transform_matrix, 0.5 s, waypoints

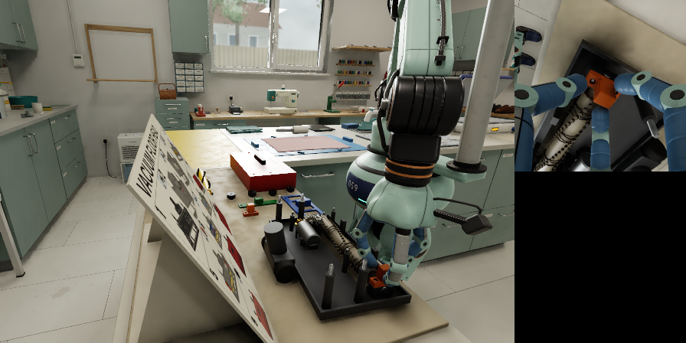R 376 430 71, 0 1 -100, 100 -8 0, 30, tips 0 -22 146, 20 12 146, -20 12 146. Base. Camera 690 705 353, -30 -90 -33, -95 31 2
matrix: 0.077 0.997 0.001 0.376 0.997 -0.077 0.006 0.430 0.006 0.000 -1.000 0.071; gripper: 0.030; thumb: 0.000 -0.022 0.146; index: 0.020 0.012 0.146; middle: -0.020 0.012 0.146
base: 0.000 0.000 0.000

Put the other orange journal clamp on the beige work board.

gripper: 0.014; thumb: 0.000 -0.014 0.146; index: 0.013 0.008 0.146; middle: -0.013 0.008 0.146
